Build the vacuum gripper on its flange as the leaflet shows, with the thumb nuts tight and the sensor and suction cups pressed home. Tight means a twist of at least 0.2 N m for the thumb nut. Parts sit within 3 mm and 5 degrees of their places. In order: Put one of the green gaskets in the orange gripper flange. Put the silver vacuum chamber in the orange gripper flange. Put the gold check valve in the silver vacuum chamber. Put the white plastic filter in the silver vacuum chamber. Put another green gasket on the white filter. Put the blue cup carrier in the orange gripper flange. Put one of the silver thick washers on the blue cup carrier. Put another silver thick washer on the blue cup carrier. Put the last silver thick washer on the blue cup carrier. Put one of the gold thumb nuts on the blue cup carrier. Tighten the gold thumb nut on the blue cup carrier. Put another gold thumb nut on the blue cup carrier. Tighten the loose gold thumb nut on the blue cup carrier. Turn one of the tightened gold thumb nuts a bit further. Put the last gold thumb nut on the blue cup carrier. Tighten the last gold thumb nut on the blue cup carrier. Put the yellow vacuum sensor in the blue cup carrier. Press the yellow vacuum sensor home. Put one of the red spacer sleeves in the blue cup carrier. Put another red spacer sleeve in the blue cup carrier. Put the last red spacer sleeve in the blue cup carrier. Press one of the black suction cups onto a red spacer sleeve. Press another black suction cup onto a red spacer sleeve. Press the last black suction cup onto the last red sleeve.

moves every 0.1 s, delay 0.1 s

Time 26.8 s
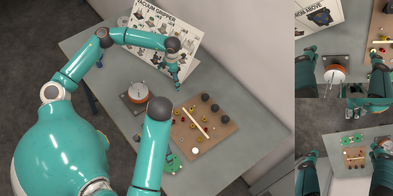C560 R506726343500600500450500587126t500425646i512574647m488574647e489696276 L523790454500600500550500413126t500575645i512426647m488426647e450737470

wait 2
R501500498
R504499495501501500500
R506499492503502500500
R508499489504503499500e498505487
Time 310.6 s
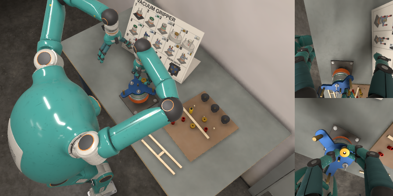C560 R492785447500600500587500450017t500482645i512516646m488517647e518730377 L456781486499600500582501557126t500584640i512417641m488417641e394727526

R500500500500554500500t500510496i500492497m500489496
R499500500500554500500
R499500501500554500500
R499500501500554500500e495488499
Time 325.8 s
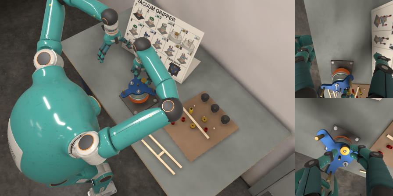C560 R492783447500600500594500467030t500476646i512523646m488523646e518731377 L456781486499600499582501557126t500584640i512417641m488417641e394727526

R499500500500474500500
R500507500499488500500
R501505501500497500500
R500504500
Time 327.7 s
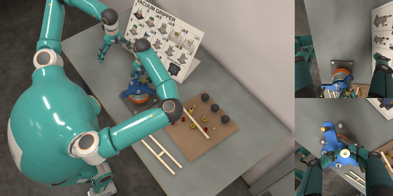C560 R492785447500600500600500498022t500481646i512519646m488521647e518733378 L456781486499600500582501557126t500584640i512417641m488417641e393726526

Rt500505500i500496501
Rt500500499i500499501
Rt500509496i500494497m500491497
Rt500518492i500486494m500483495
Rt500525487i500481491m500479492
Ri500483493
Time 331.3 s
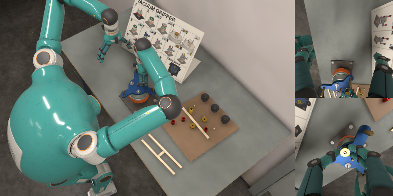C560 R492785448500600499498499400022t500482645i512519646m488523646e516726377 L456781486499600500582501557126t500584640i512417641m488417641e393726526

Rm500497500
Rt500503501i500502501m500496500
Rm500495500
Rt500499500m500495500
Rt500498500m500495500
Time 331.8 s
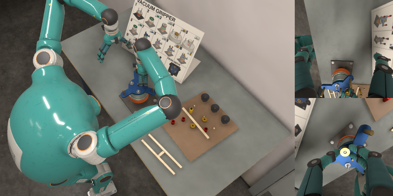C560 R492785448500600500498500400021t500482646i512520646m488520646e516726377 L456781486499600500582501557126t500584640i512417641m488417641e393726526

Rt500505498i500497499m500498499
Rt500512496i500492497m500494497
Rt500514495i500491497m500492497
Rt500514495i500491497m500490497
R500500500500502500500t500515494i500489497m500488496
R500500500500508500500t500517493i500487496m500487495
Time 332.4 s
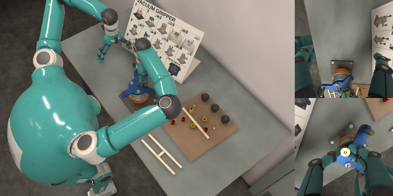C560 R492785448500600499498499400017t500484645i512519646m488518646e516726377 L456781486499600500582501557126t500584640i512417641m488417641e393726526

R500500499500515500500
R500500499500522500500
R500500499500526500500i500488496
R500500499500529500500t500520491i500486495m500486495
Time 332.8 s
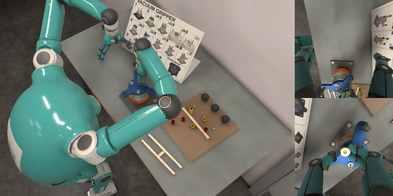C560 R492785448500600499478500403016t500484645i512518646m488517646e516725377 L456781486499600500582501557126t500584640i512417641m488417641e393726526

R500500499500530500500t500522489i500484494m500484494
R500500499500529500500t500524488i500482493m500482493
R500500499500529500500
R500500499500529500500
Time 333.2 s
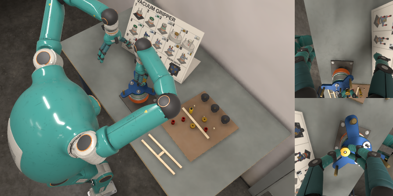C560 R493785448500600499439500421016t500485645i512518646m488517646e515723377 L456781486499600500582501557126t500584640i512417641m488417641e393726526

R500500499500530500500
R499500499500530500500e496491499
R499500499500529500500
R499500500500529500500
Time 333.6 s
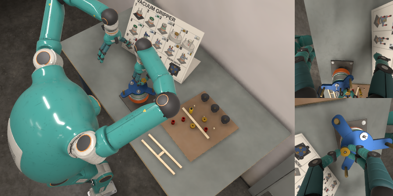C560 R493785448500600499411500454015t500485645i512518646m488517646e514721376 L456781486499600500582501557126t500584640i512417641m488417641e393726526

R499500500500528500500
R499500500500524500500
R498500500500519500500
R498500500500511500500
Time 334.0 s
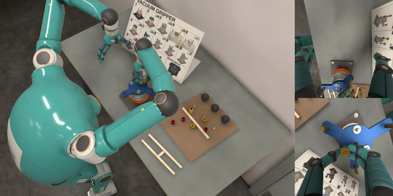C560 R493785447500600499400500493015t500485645i512518646m488516646e513718376 L456781486499600500582501557126t500584640i512417641m488417641e393726526

hold
hold
R498500500501505500500
R498500500501511500500
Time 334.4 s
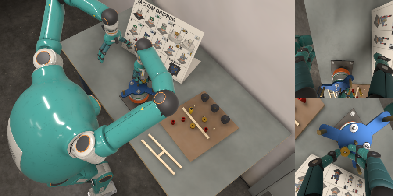C560 R493785447500600499400500503015t500484645i512518646m488516646e513717376 L456781486499600500582501557126t500584640i512417641m488417641e393726526

R498500500500517501500
R498500500500521501500
R498500500500523500500
R498500500500523500500
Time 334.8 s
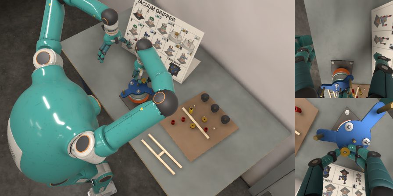C560 R494785447500600500404500527015t500484645i512518646m488516646e512716375 L456781486499600500582501557126t500584640i512417641m488417641e393726526

R498500500500523500500e495491500
R498500500500522500500
R498500500500519500500
R498500501500515500500
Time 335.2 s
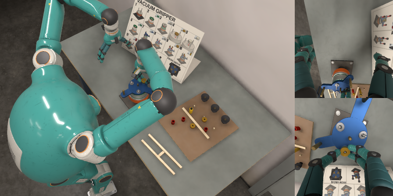C560 R494785447500600500416500554015t500484645i512518646m488516646e510713375 L456781486499600500582501557126t500584640i512417641m488417641e393726526

R498500501500508500500
Rt500525487m500484494
hold
hold
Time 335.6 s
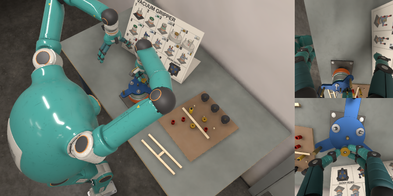C560 R494785446500600499428500569016t500484645i512518646m488517646e510712375 L456781486499600500582501557126t500584640i512417641m488417641e393726526

Rt500513495i500491497m500492497
Rt500499500i500499500m500499500
Rt500498500i500501500m500501500
Rt500498500i500503500m500503500
Rt500498500i500504500m500504500
Rt500498499i500504500m500504500
Ri500501500m500502500
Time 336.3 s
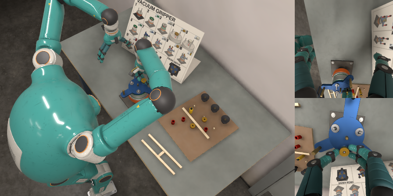C560 R493785447500600500427500569022t500480646i512520646m488519646e510712376 L456781486499600500582501557126t500584640i512417641m488417641e393726526

Rt500499499
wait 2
R500499500t500498500i500501500m500501500
R500497500
R500495500t500498501
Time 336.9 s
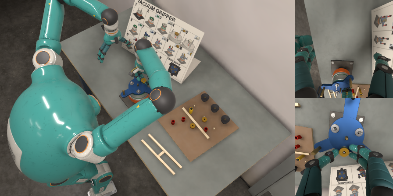C560 R493785447500600500427500568026t500478645i512521646m488521646e510712376 L456781486499600500582501557126t500584640i512417641m488417641e393726526

R500495500m500501501
R500497501500494500500i500501501
R500498501500481500500
R500500501500468500500
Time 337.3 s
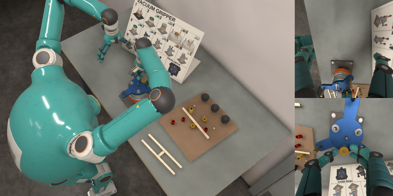C560 R493783447500600500425500566029t500476646i512522646m488523647e509712375 L456781486499600500582501557126t500584640i512417641m488417641e393726526

R501500500500457500500
R501500501500451500500
R500500501500449500500
R500501501500449500500
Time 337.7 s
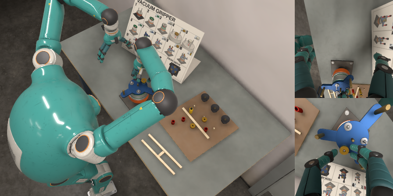C560 R493783447500600500401500513030t500476646i512523647m488523647e512716376 L456781486499600500582501557126t500584640i512417641m488417641e393726526

R499500500500449500500e504509501
R499500500500449500500
R500500500500449500500
R500500501500449500500
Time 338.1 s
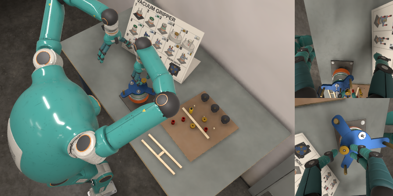C560 R492783448500600500419500441030t500476646i512523647m488523647e514721376 L456781486499600500582501557126t500584640i512417641m488417641e394726526

R499500501500450500500
R499500501500449500500e503507501
R500500500500449500500
R500500500500449500500
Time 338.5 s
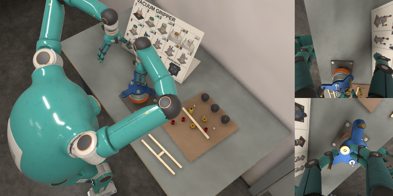C560 R492783448500600500482500402030t500476646i512523647m488523647e516725377 L456781486499600500582501557126t500584640i512417641m488417641e393726526

R499501500500449500500
R499500500500449500500
R499500500500449500500
R499500499500449500500e502506501
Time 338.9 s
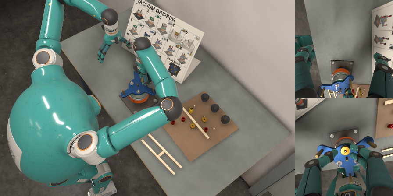C560 R492783448500600500555500416030t500476646i512523647m488523647e517730377 L456781486499600500582501557126t500584640i512417641m488417641e393726526

R500500499500449500500
R500500499500454500500
R500499500500462500500
R500503499499474500500
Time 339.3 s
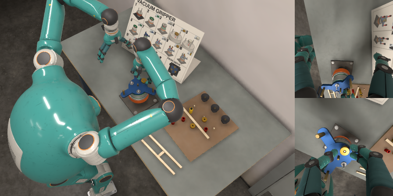C560 R492783447500600500597500474030t500476646i512523647m488523647e518733377 L456781486499600500582501557126t500584640i512417641m488417641e393727526

R500504500500488500500
R500505500
R500505500500500500500
R500503500
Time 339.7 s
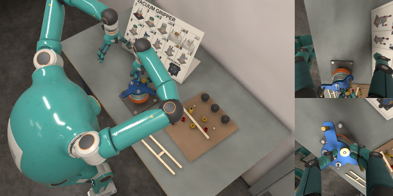C560 R492785447500600500600500498030t500476646i512523647m488523647e519735378 L456781486499600500582501557126t500584640i512417641m488417641e394727526

hold
hold
Rt500504500i500495500m500495500
Rt500505500i500494500m500494500
Rt500505500i500494500m500494500
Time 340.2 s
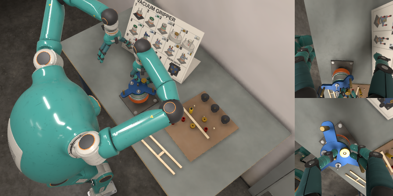C560 R492785447500600500600500498028t500477646i512522647m488522647e519735378 L456781486499600500582501557126t500584640i512417641m488417641e394727526

Rt500505500i500494500m500499500
Rt500505500i500494500
Rt500500499i500497500
Rt500509496i500492497m500490497
Rt500517492i500487494m500483494
Rt500519492i500486493
Ri500487494
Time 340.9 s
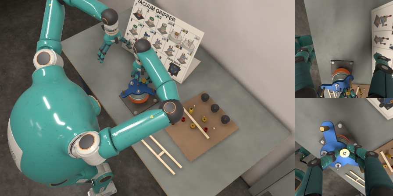C560 R492786447500600500600500497016t500483645i512515646m488517647e519735378 L456781486499600500582501557126t500584640i512417641m488417641e394727526

Ri500488495m500485494
Rt500517493
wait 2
R500500499500501500500
R500500500500508500500
R500500500500517500500
R500500500500526500500
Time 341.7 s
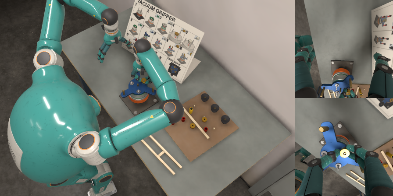C560 R492786447500600500600500496016t500483645i512514646m488517647e519735378 L456781486499600500582501557126t500584640i512417641m488417641e394727526

R500500500500532500500e498492499
R500500500500534500500t500519491i500486494m500483493
R500500501500535500500t500517492i500488495m500484494
R500500501500535500500t500518492i500487495
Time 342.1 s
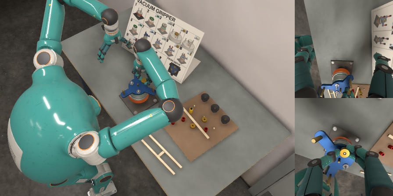C560 R492786447500600500587500451015t500483645i512514646m488517647e518733378 L456781486499600500582501557126t500584640i512417641m488417641e394727526

R500500501500534500500t500520491i500485494m500481493
R500500500500534500500t500522489i500483493m500479491
R500500500500534500500t500523489m500478491
R500500500500534500500
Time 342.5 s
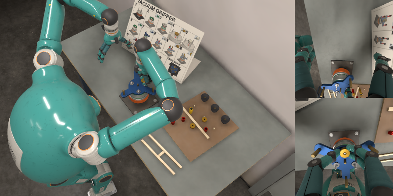C560 R492786447500600499552499415015t500484645i512514646m488518647e518731378 L456781486499600500582501557126t500584640i512417641m488417641e394727526

R500500501501535500500e497491499
R500500501501535500500
R500500501500535500500
R500500501500534500500
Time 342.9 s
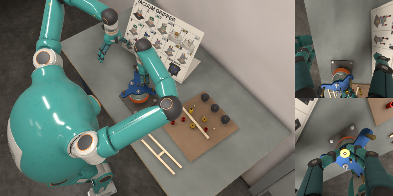C560 R493786447500600500503500400015t500484645i512514646m488518647e517727377 L456781486499600500582501557126t500584640i512417641m488417641e393726526

R500500501500535500500
R500500501501535500500
R500500501501535500500
R500500501500535500500
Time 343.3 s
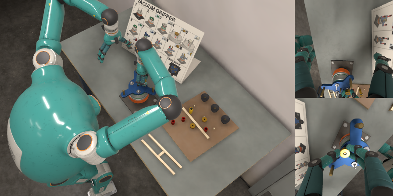C560 R493786447500600499454499411015t500484645i512514646m488518647e516726377 L456781486499600500582501557126t500584640i512417641m488417641e393726526

R500500501500534500500t500521489i500485493
R499500501500529500500e496491500
R499499502500523500500i500488494m500479491
R499499502500513500500
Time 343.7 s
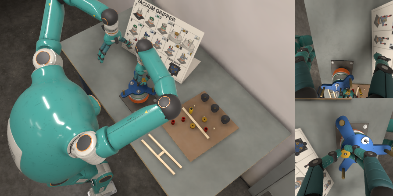C560 R494786447500600499418499442008t500487644i512508644m488517646e515723376 L456781486499600500582501557126t500584640i512417641m488417641e393726526

hold
R499499503501501499500i500490495m500478490
hold
hold
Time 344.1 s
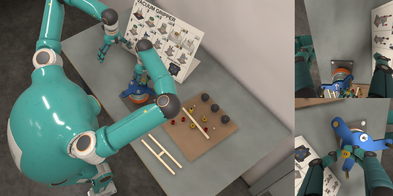C560 R494786447499600499412499452008t500487644i512508644m488517647e515722376 L456781486499600500582501557126t500584640i512417641m488417641e393726526

Rt500516493i500492497m500483494
Rt500506498i500497499m500494498
Rt500499500i500501500m500501500
Rt500498500i500502500m500502500
Rt500497500i500503500m500503500
Rt500496500i500504500m500503500
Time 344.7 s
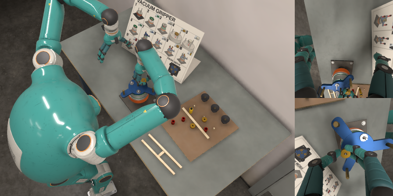C560 R494786447500600499412500452013t500485644i512510645m488520647e515722376 L456781486499600500582501557126t500584640i512417641m488417641e393726526

Rt500493501i500511501m500504500
Ri500513502
R498500502i500513502m500501500
Rt500498501i500510501m500499500
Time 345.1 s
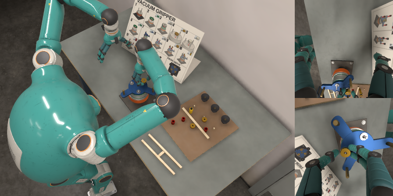C560 R493786447500600500412500452027t500478645i512521646m488524647e515722376 L456781486499600500582501557126t500584640i512417641m488417641e393726526

Ri500502500
Rt500499500i500498500
R500500500
R500498500i500497500
